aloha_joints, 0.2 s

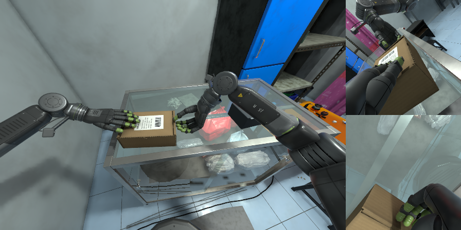R joints 86 23 -61 89 -83 88 -35, 509 47 78, -19 92 -34, 0 -35 -94, 14, tips 15 32 124, 21 61 125, 4 61 125, -12 62 121, -28 64 109. L joints 59 77 -44 101 131 -67 -68, 457 297 33, 10 -30 -95, -18 93 -31, 29, tips 55 -104 75, 26 -142 99, 5 -153 102, -18 -144 98, -40 -123 85. Torso joints 156. Base. Head 8 32. Camera 186 14 423, 71 12 -69, 14 -99 -3
[1.031, 1.348, -0.771, 1.768, 2.279, -1.163, -1.187, 0.30, 0.055, -0.104, 0.075, 0.026, -0.142, 0.099, 0.005, -0.153, 0.102, -0.018, -0.144, 0.098, -0.040, -0.123, 0.085, 1.507, 0.396, -1.063, 1.552, -1.442, 1.535, -0.614, 0.15, 0.015, 0.032, 0.124, 0.021, 0.061, 0.125, 0.004, 0.061, 0.125, -0.012, 0.062, 0.121, -0.028, 0.064, 0.109, 0.156, 0.000, 0.000, 0.000, 0.139, 0.559]

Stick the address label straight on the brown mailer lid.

[1.021, 1.347, -0.774, 1.765, 2.277, -1.157, -1.198, 0.30, 0.055, -0.104, 0.074, 0.027, -0.145, 0.094, 0.005, -0.154, 0.102, -0.018, -0.145, 0.097, -0.039, -0.123, 0.085, 1.507, 0.395, -1.063, 1.552, -1.442, 1.535, -0.615, 0.15, 0.015, 0.032, 0.124, 0.021, 0.062, 0.125, 0.004, 0.061, 0.125, -0.012, 0.061, 0.121, -0.028, 0.064, 0.110, 0.156, 0.000, 0.000, 0.000, 0.140, 0.559]
